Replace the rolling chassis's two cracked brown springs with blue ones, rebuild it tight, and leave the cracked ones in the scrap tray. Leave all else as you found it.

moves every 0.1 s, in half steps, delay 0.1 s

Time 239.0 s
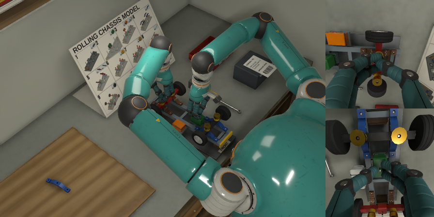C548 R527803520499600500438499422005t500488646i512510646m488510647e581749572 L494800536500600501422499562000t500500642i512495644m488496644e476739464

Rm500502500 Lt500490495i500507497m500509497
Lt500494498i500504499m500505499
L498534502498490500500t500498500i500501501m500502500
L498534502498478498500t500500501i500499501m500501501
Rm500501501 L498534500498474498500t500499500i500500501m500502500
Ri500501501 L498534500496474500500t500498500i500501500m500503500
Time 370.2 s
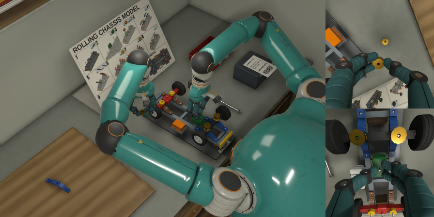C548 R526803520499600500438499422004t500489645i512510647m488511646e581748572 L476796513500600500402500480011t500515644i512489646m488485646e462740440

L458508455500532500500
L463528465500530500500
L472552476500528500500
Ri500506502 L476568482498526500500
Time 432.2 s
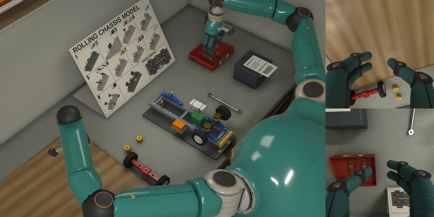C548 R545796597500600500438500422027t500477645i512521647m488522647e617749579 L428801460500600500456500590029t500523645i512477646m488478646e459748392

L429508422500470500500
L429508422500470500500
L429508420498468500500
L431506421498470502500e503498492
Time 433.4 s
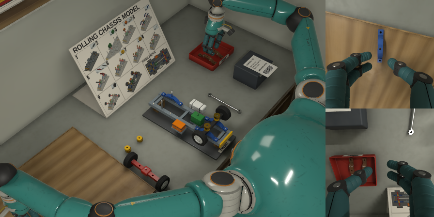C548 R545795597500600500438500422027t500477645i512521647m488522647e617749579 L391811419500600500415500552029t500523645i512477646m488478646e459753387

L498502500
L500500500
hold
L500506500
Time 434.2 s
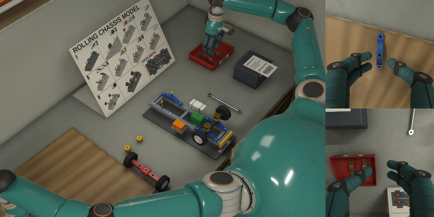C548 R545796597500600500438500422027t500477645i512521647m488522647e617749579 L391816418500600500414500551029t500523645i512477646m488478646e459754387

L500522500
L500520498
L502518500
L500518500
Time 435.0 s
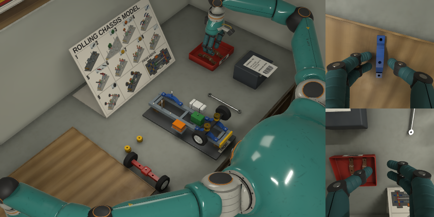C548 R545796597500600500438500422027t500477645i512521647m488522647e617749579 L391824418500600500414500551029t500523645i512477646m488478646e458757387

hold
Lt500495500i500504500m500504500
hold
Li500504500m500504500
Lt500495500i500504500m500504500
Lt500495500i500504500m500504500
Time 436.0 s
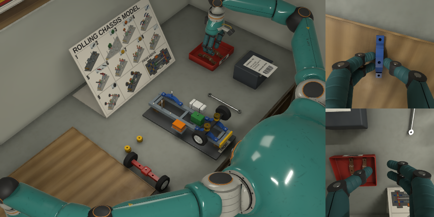C548 R545796597500600500438500422027t500477645i512521647m488522647e617749579 L391824418500600500414500551012t500514646i512485647m488485647e458757387

Lt500492497i500506498m500506498
Lt500483492i500512495m500513495
Lt500477487i500517492m500518492
Lt500479488
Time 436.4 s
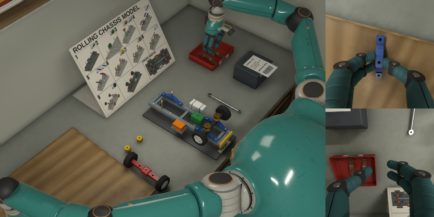C548 R545796597500600500438500422027t500477645i512521647m488522647e617749579 L391824418500600500414500551009t500512645i512486646m488486646e458757387

Lt500479489i500518493m500518492
hold
hold
L500496500
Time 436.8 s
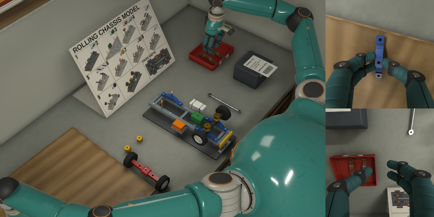C548 R545796597500600500438500422027t500477645i512521647m488522647e617749579 L391824418500600500414500551008t500511644i512486646m488486646e458757387

L500490500
L502480504500502500500
L504472506500506500500
L505466508500510500500
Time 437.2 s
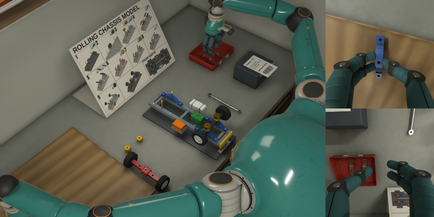C548 R545796597500600500438500422027t500477645i512521647m488522647e617749579 L391821418500600500415500552008t500511644i512486646m488486646e459756387

L507464511500512500500
L522464526500518500500
L538466541498524500500
L553468556500530500500
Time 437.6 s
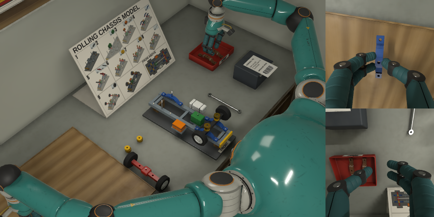C548 R545796597500600500438500422027t500477645i512521647m488522647e617749579 L395813423500600500421500562008t500511644i512486646m488486646e459754386

L562468567500534500500
L566468575500536500500
L569468577500536498500e501484508
L569470577500536498500e499484514
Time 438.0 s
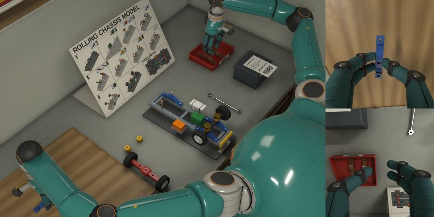C548 R545796597500600500438500422027t500477645i512521647m488522647e617749579 L408806437499600500439500579008t500511644i512486646m488486646e461750384

L569470577500536498500
L566470573500536498500
L562464569502536500500
L564470569500536500500
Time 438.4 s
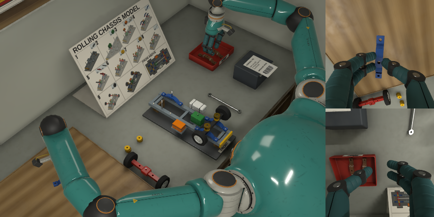C548 R545796597500600500438500422027t500477645i512521647m488522647e617749579 L422799454499600499463500593008t500511644i512486646m488486646e460748389

L566476573500534498500t500480490i500518491
L566488575498532498500
L567498577498530498500e491496555
L566500575498528500500
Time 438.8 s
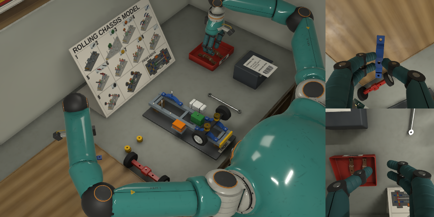C548 R545796597500600500438500422027t500477645i512521647m488522647e617749579 L436795470499600499488501599008t500512644i512487646m488487646e457747398

L571496576500528500500
L571496578500528498500
L571498578498528498500
L571500578498528500500
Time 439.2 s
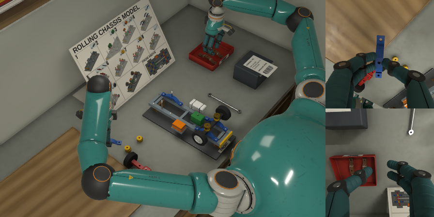C548 R545795597500600500438500422027t500477645i512521647m488522647e617749579 L451795487500600498509502600008t500512645i512487646m488487646e456747412

L573500576498528500500
L570500574498528500500e515494581
L566498575500528500500e521490583
L564496575500528500500
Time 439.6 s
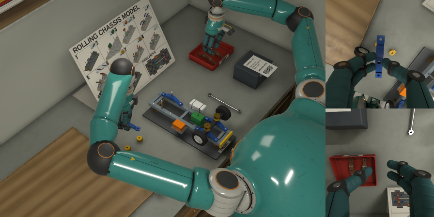C548 R545795597500600500438500422027t500477645i512521647m488522647e617749579 L466794504498600496530504595008t500512645i512487646m488487646e457747430

L566498575498530500500
L569498577498530500500
L569500577500528500500
L569500577500528500500
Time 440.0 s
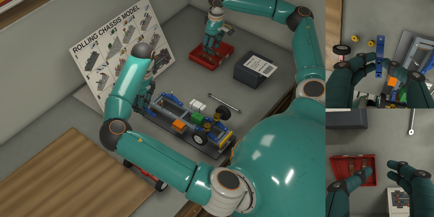C548 R545796597500600500438500422027t500477645i512521647m488522647e617749579 L481794520498600495550506586008t500512645i512487646m488487646e464746449

L564500571498526500500
L548506550498516500500
L527510530i500518492m500519491
L516514519502502500500
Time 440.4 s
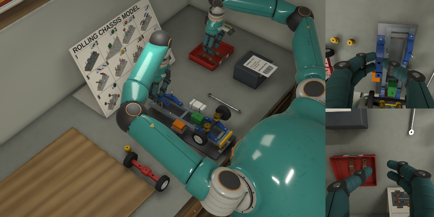C548 R545796597500600500438500422027t500477645i512521647m488522647e617749579 L493795533497600493562507578008t500512645i512487646m488487646e474746465

L511514515
L507510509
hold
hold
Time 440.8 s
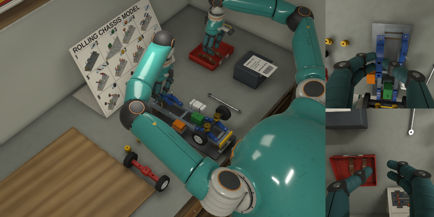C548 R545796597500600500438500422027t500477645i512521647m488522647e617749579 L495797536497600494563507577008t500512645i512487646m488487646e476748468

hold
L500504500502498500500
L500510500504498500500
L498514500
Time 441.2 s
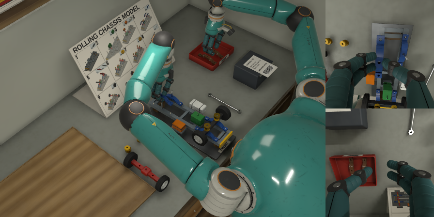C548 R545796597500600500438500422027t500477645i512521647m488522647e617749579 L495798536497600495562506578008t500512645i512487646m488487646e476748468

L500514500
L500512500
L500510500
L498510500
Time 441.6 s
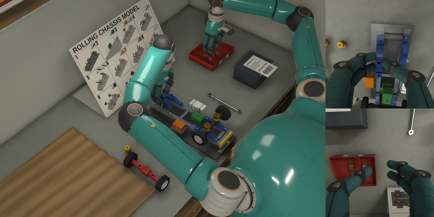C548 R545796597500600500438500422027t500477645i512521647m488522647e617749579 L495801536497600496562505578008t500512645i512487646m488487646e475750467

L498508500
L500506500
L500506500
L500506500
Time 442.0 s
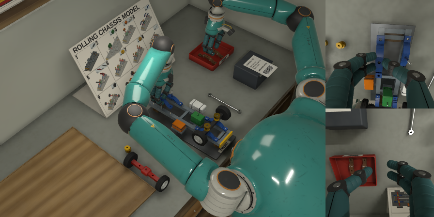C548 R545796597500600500438500422027t500477645i512521647m488522647e617749579 L494802536497600496562505578008t500512645i512487646m488487646e475750467

L500506500
hold
hold
hold
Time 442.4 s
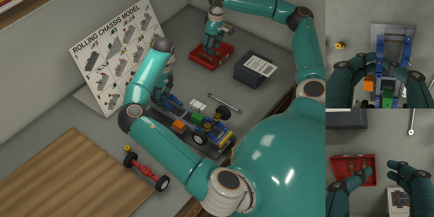C548 R545796597500600500438500422027t500477645i512521647m488522647e617749579 L494803536497600496562505578008t500512645i512487646m488487646e475751467

L500506500
L500514500
L500520500
L500522500
L500516500
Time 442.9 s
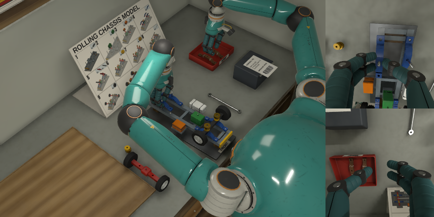C548 R545795597500600500438500422027t500477645i512521647m488522647e617749579 L494806536497600496562505578008t500512645i512487646m488487646e474752467

L500512500
L500510500
L500508502
L500508502
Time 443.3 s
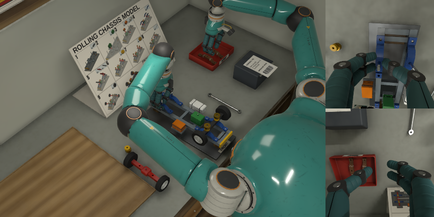C548 R545796597500600500438500422027t500477645i512521647m488522647e617749579 L494809536497600496562505578008t500512645i512487646m488487646e474754467

L498508500
L498508500
L500508500
L500506500
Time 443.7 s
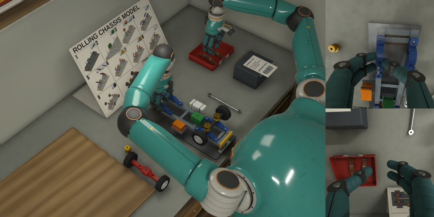C548 R545795597500600500438500422027t500477645i512521647m488522647e617749579 L494810536497600496562505578008t500512645i512487646m488487646e474755467

L500506500
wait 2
L500504500t500490496i500509497m500510497
L500500500t500501500i500501500m500501500
L500498500t500501500i500499500m500499500
L500498500t500502500i500497500m500497500
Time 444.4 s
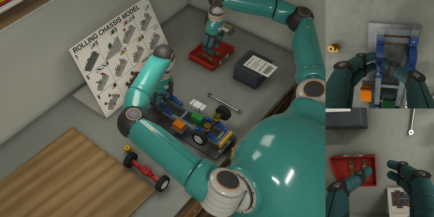C548 R545796597500600500438500422027t500477645i512521647m488522647e617749579 L494811536497600496562505578009t500513645i512486646m488486646e474755467

L500494500t500503500i500496500m500496500
L500486500t500508500i500493500m500493500
L500476500502500500500
L500470500502500498500i500496500m500496500
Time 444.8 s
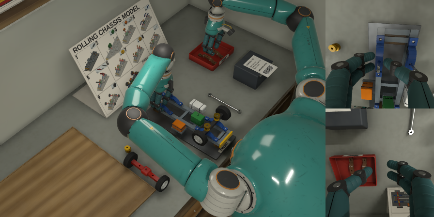C548 R545796597500600500438500422027t500477645i512521647m488522647e617749579 L494809536497600496562505578018t500517645i512482646m488482646e474754467

L500466498504500498500
L498464498504500498500t500501500
L500466500504500498500
L500468496
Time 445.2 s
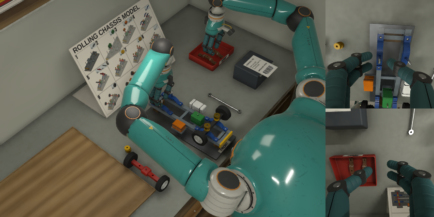C548 R545795597500600500438500422027t500477645i512521647m488522647e617749579 L494802536498600499562502578027t500522645i512478646m488478646e473751466

L487474469502500498500
L477484444
L480494453
hold
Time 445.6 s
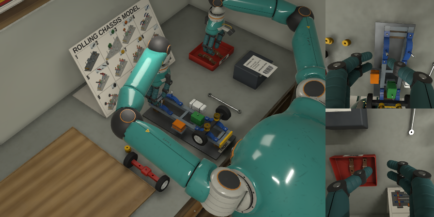C548 R545796597500600500438500422027t500477645i512521647m488522647e617749579 L492797530499600500562500578027t500522645i512478646m488478646e469749459

hold
hold
hold
hold
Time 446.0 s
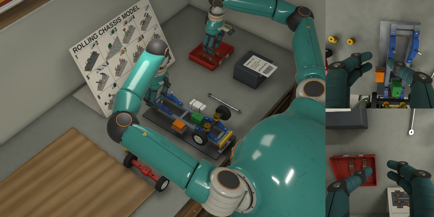C548 R545796597500600500438500422027t500477645i512521647m488522647e617749579 L491796528500600500562500578027t500522645i512478646m488478646e468748457

L485496465t500506500i500494500m500494500
L472492432e465490437
L475498416e459492419
Re502500500 L487506413500502498500
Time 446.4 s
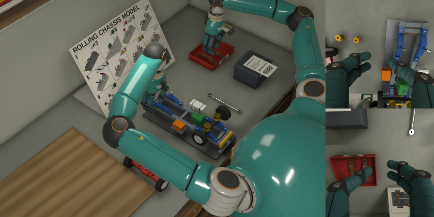C548 R545796597500600500438500422027t500477645i512521647m488522647e617749579 L488796521499600500562500578035t500526645i512474646m488474647e464748450

L491512412500504498500t500501500
L491514414500504498500
L491522412500504496500
L491514414
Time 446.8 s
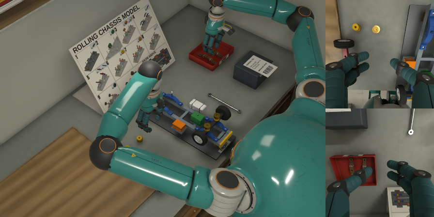C548 R545796597500600500438500422027t500477645i512521647m488522647e617749579 L486798502500600501564499577039t500528645i512472646m488472647e457748432

L493514414500502498500
L493516416500504498500
L492520422
L490522433500502498500
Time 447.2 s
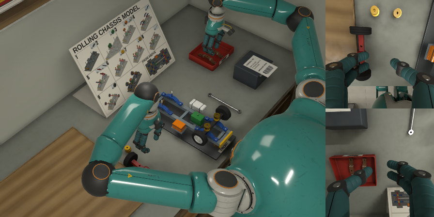C548 R545795597500600500438500422027t500477645i512521647m488522647e617749579 L485801483502600502566497575039t500529645i512472646m488472647e455749413

L490528455
L490534477
L489536489
L489534491
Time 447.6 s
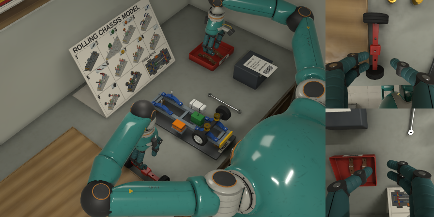C548 R545795597500600500438500422027t500477645i512521647m488522647e617749579 L483807473503600502567496575039t500529645i512472646m488472647e456750401

L494522495
hold
hold
hold
L500508500
